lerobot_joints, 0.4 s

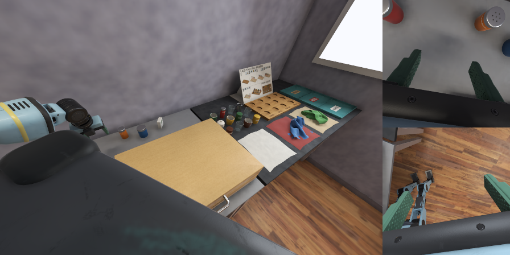R joints -15 127 26 94 124 -87 18, 410 -434 1237, 0 0 -100, 0 -100 0, 110. L joints 90 105 -100 106 68 -64 66, 283 663 974, 19 28 -94, 84 -54 0, 75. Torso joints 518. Base. Head 26 43. Camera 86 36 1448, 66 32 -68, 43 -90 0
{"right_j1.pos": -15.1, "right_j2.pos": 127.4, "right_j3.pos": 26.1, "right_j4.pos": 93.6, "right_j5.pos": 124.1, "right_j6.pos": -86.8, "right_j7.pos": 18.4, "right_grip.pos": 100, "left_j1.pos": 90.4, "left_j2.pos": 104.6, "left_j3.pos": -100.4, "left_j4.pos": 105.9, "left_j5.pos": 68.1, "left_j6.pos": -63.5, "left_j7.pos": 65.7, "left_grip.pos": 68, "t1.pos": 517.9, "forward.pos": 0.0, "left.pos": 0.0, "turn_left.pos": 0.0, "pan.pos": 25.7, "tilt.pos": 43.1}

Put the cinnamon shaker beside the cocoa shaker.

{"right_j1.pos": -15.0, "right_j2.pos": 127.3, "right_j3.pos": 26.0, "right_j4.pos": 93.7, "right_j5.pos": 124.1, "right_j6.pos": -86.9, "right_j7.pos": 18.4, "right_grip.pos": 100, "left_j1.pos": 90.4, "left_j2.pos": 104.7, "left_j3.pos": -100.3, "left_j4.pos": 106.0, "left_j5.pos": 68.1, "left_j6.pos": -63.5, "left_j7.pos": 65.7, "left_grip.pos": 68, "t1.pos": 517.9, "forward.pos": 4.2, "left.pos": -4.3, "turn_left.pos": -0.4, "pan.pos": 25.7, "tilt.pos": 43.1}
